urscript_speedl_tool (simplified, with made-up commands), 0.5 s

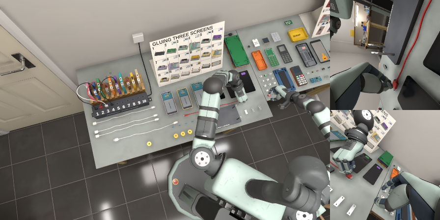R 614 1132 395, -17 99 -3, -19 0 98, 13, tips 13 21 104, 13 58 105, 5 36 62, -8 34 55. L 482 1225 404, 46 88 12, -30 3 95, 0, tips 12 -35 105, 14 -44 106, 5 -36 63, -8 -33 55. Base. Camera 1253, 2 96 26, 100 -2 0

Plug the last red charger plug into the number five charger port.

right: speedl(in_tool([0.000, 0.000, 0.000, 0.00, 0.00, 0.00]), a=5)
right: rq_move(216)
right: set_thumb([0.000, 0.000, 0.000])
right: set_index([0.000, 0.000, 0.000])
right: set_middle([0.000, 0.000, 0.000])
right: set_ring([0.000, 0.000, 0.000])
left: speedl(in_tool([0.008, 0.001, 0.010, 0.05, -0.04, 0.01]), a=5)
left: rq_move(255)
left: set_thumb([-0.002, 0.013, 0.003])
left: set_index([-0.003, -0.014, 0.004])
left: set_middle([0.000, 0.000, 0.000])
left: set_ring([0.000, 0.000, 0.000])
set_base([0.000, 0.000, 0.000])
